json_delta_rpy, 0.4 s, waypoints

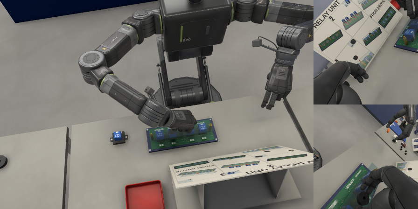R 514 -146 71, -1 -1 -100, -17 99 -1, 31, tips 17 23 125, 24 69 126, 6 68 125, -10 42 56, -22 42 51. L 471 184 123, 0 -1 -100, -91 42 0, 67, tips 15 -6 124, 24 -88 125, 6 -88 125, -10 -40 66, -21 -39 60. Base. Camera 940 -235 923, -54 1 -84, 14 99 -8

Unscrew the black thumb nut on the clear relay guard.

{"right": {"position": {"x": -0.3, "y": -0.1, "z": 0.3}, "rotation": {"roll": 0.3, "pitch": -0.5, "yaw": -45.5}, "thumb": {"thumb_x": -2.0, "thumb_y": 1.0, "thumb_z": 0.0}, "index": {"index_x": 0.0, "index_y": 0.3, "index_z": 0.0}, "middle": {"middle_x": 0.0, "middle_y": 0.8, "middle_z": 0.0}, "ring": {"ring_x": 0.0, "ring_y": -1.4, "ring_z": 6.4}, "little": {"little_x": 1.1, "little_y": -3.0, "little_z": 7.4}}, "left": {"position": {"x": -0.2, "y": -0.1, "z": 0.1}, "thumb": {"thumb_x": 0.0, "thumb_y": 0.3, "thumb_z": 0.0}, "index": {"index_x": 0.0, "index_y": -0.1, "index_z": 0.0}, "middle": {"middle_x": 0.0, "middle_y": 0.2, "middle_z": 0.0}, "ring": {"ring_x": 0.0, "ring_y": -0.1, "ring_z": -0.2}, "little": {"little_x": 0.1, "little_y": 0.0, "little_z": -0.1}}, "base": {"forward": 0.0, "left": -0.1, "turn_left": 0.0}}
